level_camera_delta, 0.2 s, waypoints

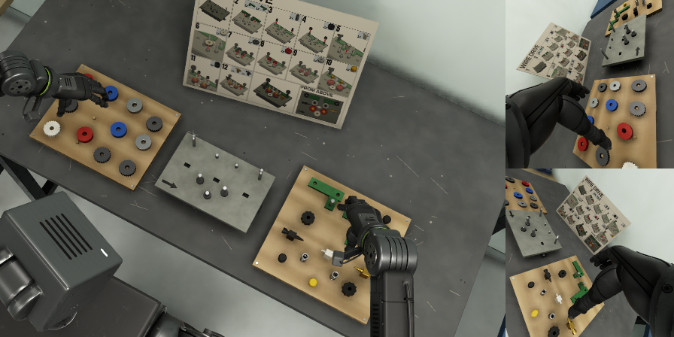R 272 1151 318, -10 100 -3, -3 2 100, 81, tips 13 -10 103, 18 89 104, 3 90 105, -11 90 102, -24 88 86. L -282 1252 614, 0 100 0, -95 0 -30, 81, tips 13 10 103, 18 -89 104, 3 -90 105, -11 -90 102, -24 -88 86. Base. Camera 1396, 7 93 36, 100 -8 0

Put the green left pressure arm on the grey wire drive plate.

R495528512502489499500t500500500 L501499500t500500500i500500500m500500500l500500500 B500500500
